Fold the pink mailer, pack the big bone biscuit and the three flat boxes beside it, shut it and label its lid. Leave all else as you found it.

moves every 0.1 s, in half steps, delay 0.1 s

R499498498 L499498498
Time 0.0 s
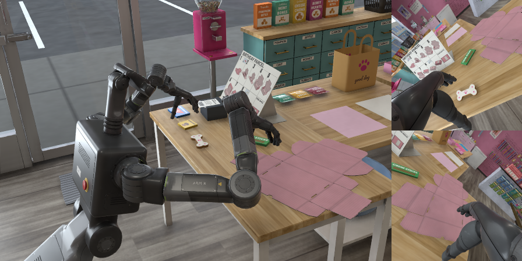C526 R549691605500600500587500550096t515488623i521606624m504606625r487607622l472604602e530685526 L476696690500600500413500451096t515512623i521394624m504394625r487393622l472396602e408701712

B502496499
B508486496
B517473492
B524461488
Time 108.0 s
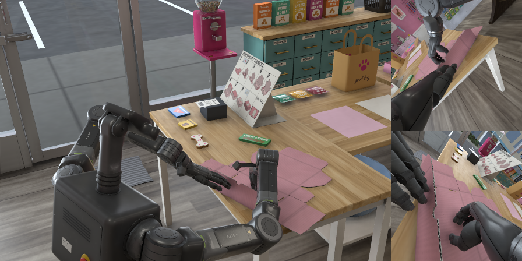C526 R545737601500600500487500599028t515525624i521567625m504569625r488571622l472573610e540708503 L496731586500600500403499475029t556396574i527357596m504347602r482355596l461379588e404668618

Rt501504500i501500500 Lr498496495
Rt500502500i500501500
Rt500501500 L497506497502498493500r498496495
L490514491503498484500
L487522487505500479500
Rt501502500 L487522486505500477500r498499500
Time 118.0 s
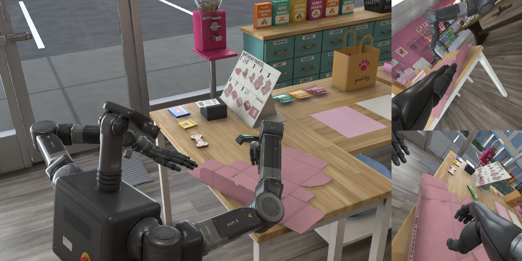C526 R545711599500600500485500599052t515513624i521580625m504580625r488581622l472582610e543694505 L464721605524597497404525511029t556396574i527357596m504347602r483358601l460379588e352678606

R472476463500528500500 L481498538499504498500
R469482460498528501500 L481502538
R467488461499528503500 L481502538499502498500
R468490462501528502500 L483500537499504498500
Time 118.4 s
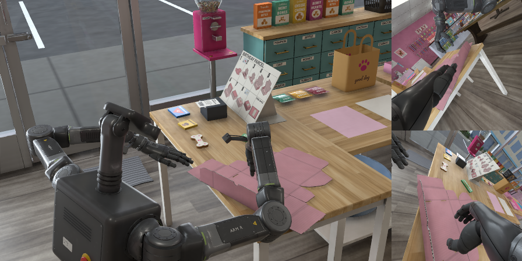C526 R540707593501600500503500600052t515513624i521580625m504580625r488581622l472582610e546696500 L461721612526597496404526513029t556396574i527357596m504347602r483358601l460379588e349679604

R467494461498528501500 L482502540
R467496461498524501500 L483502542502504499500
R463498460496520501500 L484504546501504497500
R458500457496518501500 L486506545
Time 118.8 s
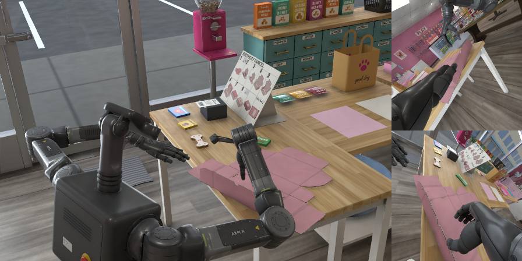C526 R533706585500600500521500598052t515513624i521580625m504580625r488581622l472582610e548697496 L457722621527596496405527516029t556396574i527357596m504347602r483358601l460379588e348680604

R453500455496518501500 L488506546499502498500l500501500e511490507
R450502452496518501500 L490508546499504498500
R444502449496518501500 L491508548
R441504446496518501500e508490499 L490516550500504500500l499496495
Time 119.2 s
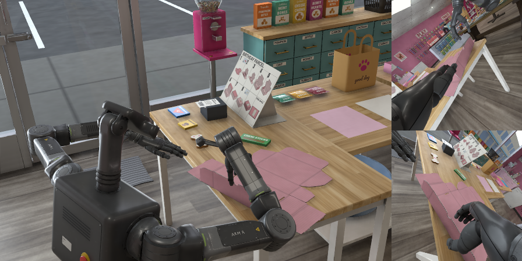C526 R523707575500600498534502594052t515513624i521580625m504580625r488581622l472582610e548698494 L455724631529596494406529518029t556396574i527357596m504347602r483358601l461382591e350679605

R439500447496518501500e515464495 L492514551501504497500e522496514
R441500446496516501500e514450493 L495514546
R445496451499514503500e509448495 L495506542
R455498461499512503500e504454499 L496510531500502500500
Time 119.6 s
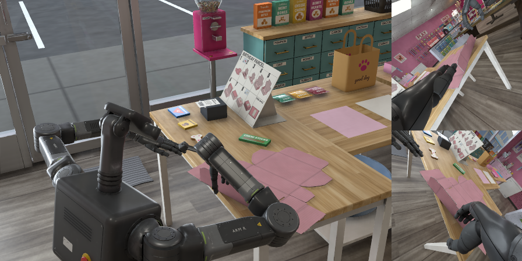C526 R511708565499600497546504589052t515513624i521580625m504580625r488581622l472582610e550693493 L453727641530595494407530520029t556396574i527357596m504347602r483358601l460380589e354679607

R470500474496508501500e501464502 L499506522
hold
L500500500
hold
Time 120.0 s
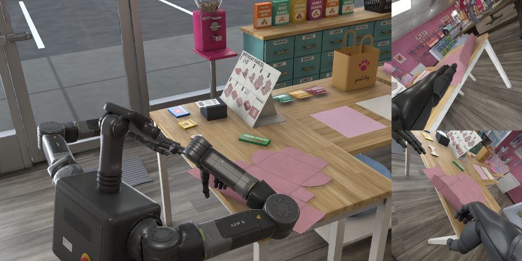C526 R505708561498600495550505586052t515513624i521580625m504580625r488581622l472582610e551685493 L453729646530595493407531521029t556396574i527357596m504347602r483358601l460380588e357678609

Lr500501500
Lr500497496
B505504495
B515512486
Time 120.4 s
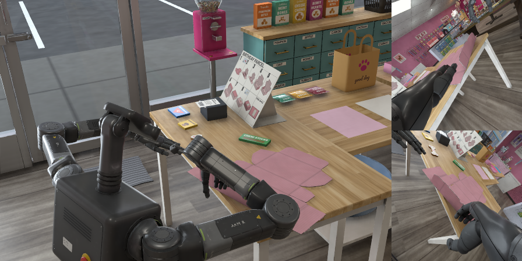C526 R505708561498600495550505587052t515513624i521580625m504580625r488581622l472582610e551685493 L453729646530595493407530521029t556396574i527357596m504347602r483359603l460379588e357678609

L501500502 B526521476
R502502506500500500500 B536528467
B543533460
Ll500498497 B548536456
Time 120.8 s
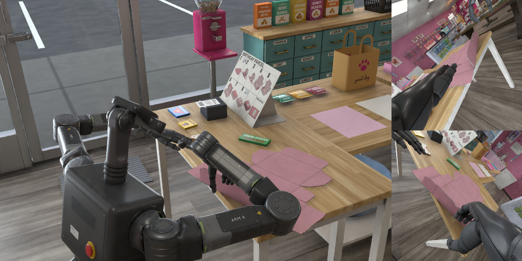C526 R513708569498600496557505582052t515513624i521580625m504580625r488581622l472582610e552686497 L467729658529595491409531528029t556396574i527357596m504347602r483358601l460379588e367678626

R501498497 B550537455
B547535457
B541531462
B534526469
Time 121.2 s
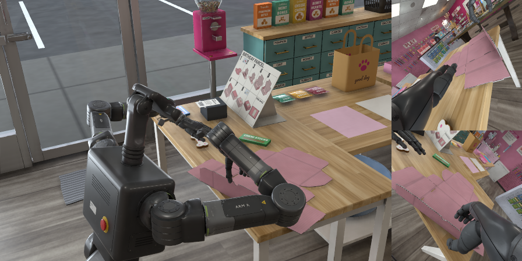C526 R528708583497600496567505574052t515513624i521580625m504580625r488581622l472582610e557686505 L494729676527595487413530539029t556396574i527357596m504347602r483358601l461380588e390678657

B524518478
B512510488
hold
hold
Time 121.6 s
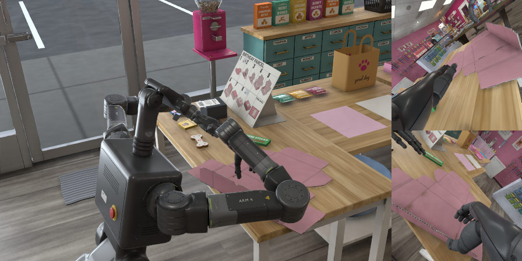C526 R535708587496600496571505570052t515513624i521580625m504580625r488581622l472582610e560685509 L506729683527595486416530544029t556396574i527357596m504347602r483358601l461380588e403678672

hold
hold
hold
hold
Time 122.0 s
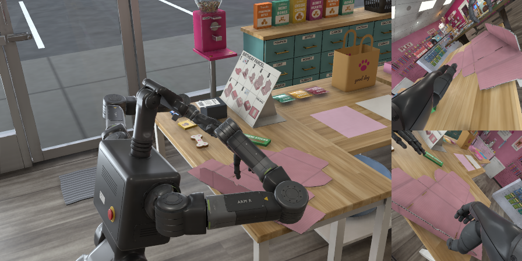C526 R534708586497600496571505570052t515513624i521580625m504580625r488581622l472582610e560685509 L506729682527595486416530544029t556396574i527357596m504347602r483358601l461380588e404678672

hold
R497498497 L499498496
R492506496502500499500e499498498 L502508499r500501500
R488516496e501496496 L504520501500502500500r499497496
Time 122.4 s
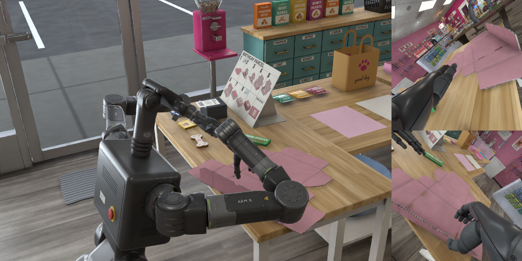C526 R534708587497600497571505570052t515513624i521580625m504580625r488581622l472582610e560685509 L506729682527595486416530544029t556396574i527357596m504347602r483358601l461379588e404678672

R484524495503500497500e502492493 L507530502e516514505
R480532496505500496500 L509536501500502500500
R484534497505500496500 L511538502500504500500
R489536498503500497500 L511540502r500497496e525520504
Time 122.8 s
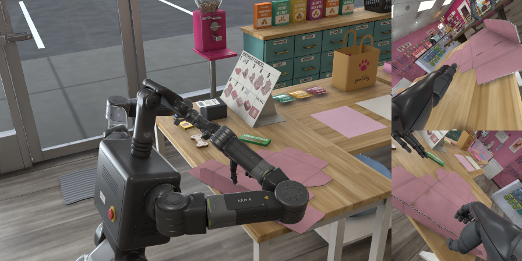C526 R531714586499600499571502571052t515513624i521580625m504580625r488581622l472582610e560685508 L507736683527595485416531545029t556396574i527357596m504347602r482358601l461379588e406680673

R495534498 L511540501502502499500
R497534499502500499500 L508540499502502499500e520526504
R499534498 L508538499500504500500
R501532497 L507536502e520528502
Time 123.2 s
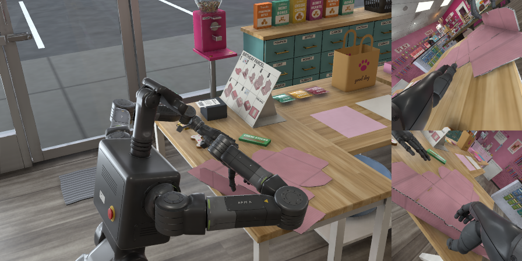C526 R530721586500600500571500570052t515513624i521580625m504580625r488581622l472582610e560689507 L509745684526595485417530548029t556396574i527357596m504347602r483358601l461379588e411684674

R499524498 L507526502
R499520496 L502520499502502499500
L501506497
R499502498
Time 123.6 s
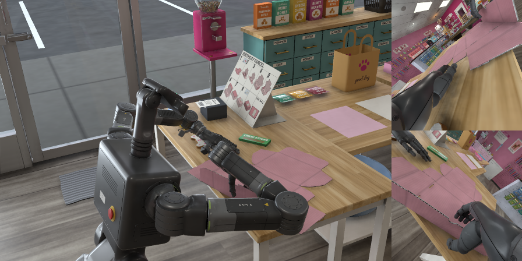C526 R530727586500600501571500570052t515513624i521580625m504580625r488581622l472582610e560693507 L511751684526595484418530549029t556396574i527357596m504347602r483358601l461379588e414689674

hold
L499498498
hold
Rt500506500i500495500m500495500r500495500l500497500
Ll500501500
Rt500506500i500495500r500495500l500497500
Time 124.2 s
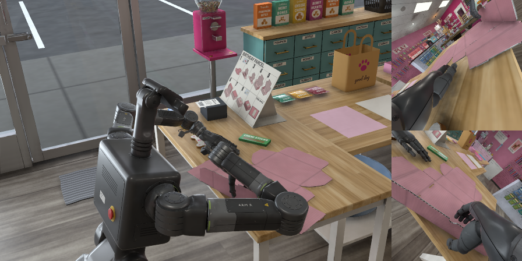C526 R530727587500600501571500570048t515515624i521578625m504578625r488578622l472581610e560694507 L511751684526595485418530549029t556396574i527357596m504347602r483358601l461379588e414689674

Rt500504500i500495500m500496500r500495500l500497500
Rt500504500i500495500m500496500r500495500l500496500 Ll499496495
Ri500495500m500496500r500495500
Rt500504500i500495500m500496500r500495500l500496500
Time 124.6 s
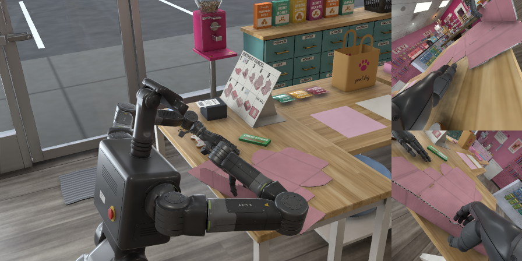C526 R530727587500600501571500570037t515520624i521572625m504573625r488573622l472577610e560694507 L511751684526595485418530549029t556396574i527357596m504347602r483358601l461382591e414689674

Ri500495500m500496500r500495500l500496500
Rt500504500i500495500m500496500r500495500l500496500
Rt500504500i500495500m500496500r500495500l500495500
Rt500504500i500495500m500496500r500495500l500495500
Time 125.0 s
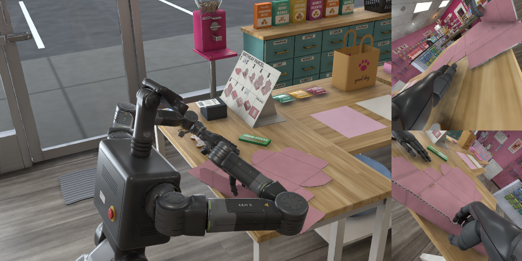C526 R530727587500600501571500570028t515524624i521566625m504568625r488567622l472572610e560694507 L511751684526595485418530549029t556396574i527357596m504347602r483358601l461380588e414689674

Rt500504500i500495500m500496500r500495500l501494500
Rt500504500i500495500m500496500r500495500l501494500
Rt500504500i500495500m500496500r500495500l500494500
Rt500504500i500495500m500496500r500495500l500494500
